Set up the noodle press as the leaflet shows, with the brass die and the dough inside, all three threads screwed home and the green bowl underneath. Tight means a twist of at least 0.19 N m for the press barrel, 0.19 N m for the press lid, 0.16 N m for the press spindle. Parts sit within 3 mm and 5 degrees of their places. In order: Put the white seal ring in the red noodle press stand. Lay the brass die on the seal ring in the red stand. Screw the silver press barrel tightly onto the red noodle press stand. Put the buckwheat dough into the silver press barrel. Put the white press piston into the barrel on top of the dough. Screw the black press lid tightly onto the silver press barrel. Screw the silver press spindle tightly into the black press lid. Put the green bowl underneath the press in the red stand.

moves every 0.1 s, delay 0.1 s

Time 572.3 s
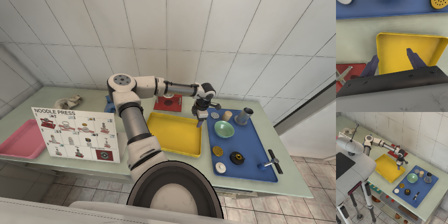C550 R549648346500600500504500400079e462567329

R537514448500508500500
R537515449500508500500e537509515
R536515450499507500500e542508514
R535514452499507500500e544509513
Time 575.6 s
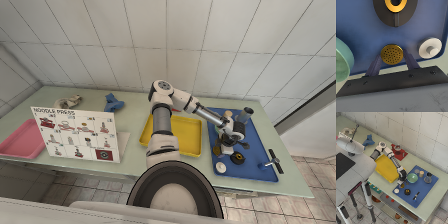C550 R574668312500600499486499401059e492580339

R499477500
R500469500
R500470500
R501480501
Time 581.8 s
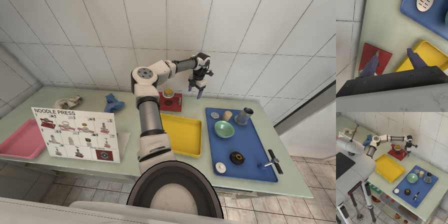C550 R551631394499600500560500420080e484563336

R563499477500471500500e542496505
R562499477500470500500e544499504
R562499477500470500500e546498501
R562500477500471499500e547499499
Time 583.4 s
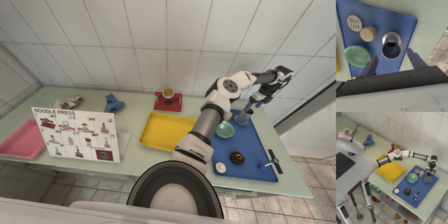C550 R628633365500600500595500532080e547568326

hold
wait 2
R499510500
R499521501
R499532501
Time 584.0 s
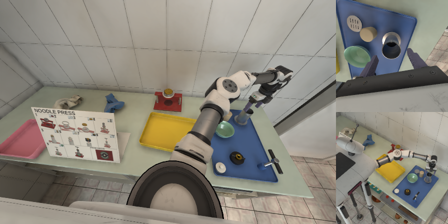C550 R628635365500600500595500532080e547570327

R499535501e502516501
R499532500e501513500
R500523500
R500512500
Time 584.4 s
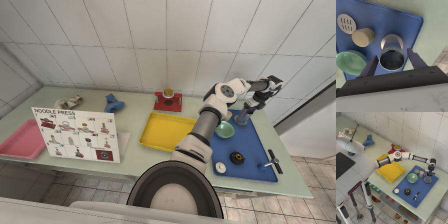C550 R628648365500600500595500532080e547576326

hold
hold
R500500500500500500493
hold
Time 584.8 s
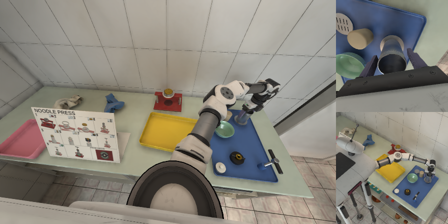C550 R628650365500600500595500532080e547577326

hold
R500500500500500500493
hold
R500500500500500500493
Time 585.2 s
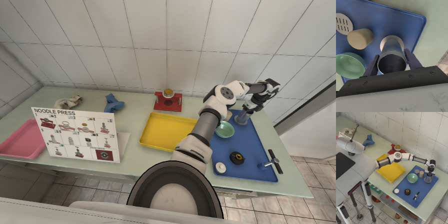C550 R628650365500600500595500532067e547577326

hold
R500500500500500500493
hold
R500500500500500500493
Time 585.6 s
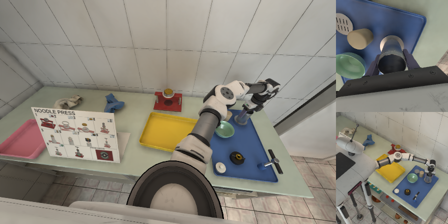C550 R628650365500600500595500532059e547577326

R500498500
R500488500
R501476500
R501466500
R500466499
R499478500
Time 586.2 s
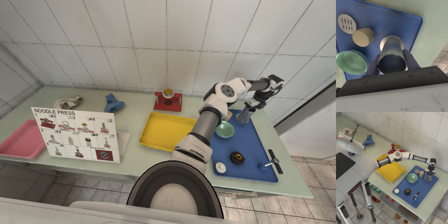C550 R628641365500600500595500532059e547572326

R499491500
R500498500
hold
hold
hold
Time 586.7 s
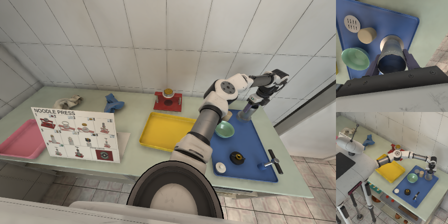C550 R628638365500600500595500532059e546571326

R498488500500499500500
R494477502500497500500e494484501
R479469508500491500500e479477508
R462470514500483500500e463475514
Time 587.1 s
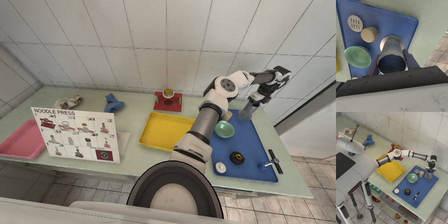C550 R625631366500600500593500537059e543566328

R447477520500476500500e449477518
R439485522500473500500e444480516
R436489524500471500500e443481512
R435489523500470500500e445483508
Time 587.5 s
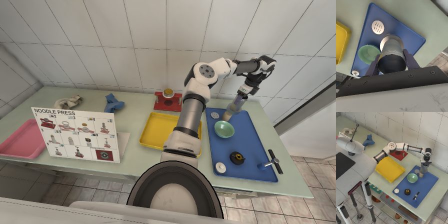C550 R602624375500600500574499567059e521557334

R435488524500470500500e448484504
R435490523499471500500e451486501
R436490524499471500500e454487498
R435491524500471501500e457488496
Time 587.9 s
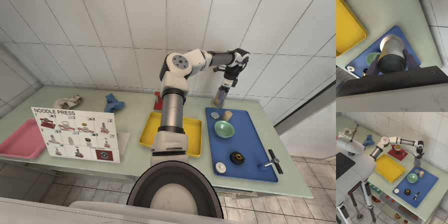C550 R576621385501600500541500591059e501552335

R435491524500470501500e457497496
R435492523500470500500e458502496
R436491523500471500500e461500493
R436490523500471500500e467495491
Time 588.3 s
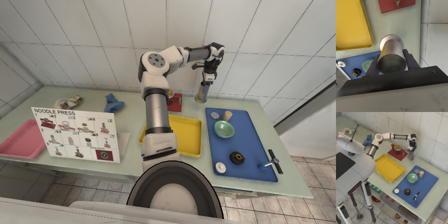C550 R550618394500600500500500600059e484551333

R436489523500471500500e471493490
R434489523500471500500e473494490
R435489523500471501500e477497491
R436489523500471501500e482499493
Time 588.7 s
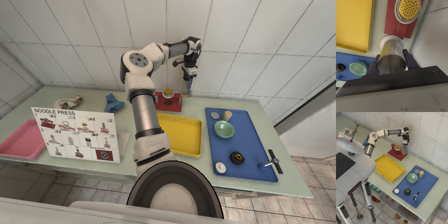C550 R524614403500600500460500592059e473549329

R440492522501472500500e486500496
R445496520501475500500e489502497
R463506514500483500500
R480515507500492501500
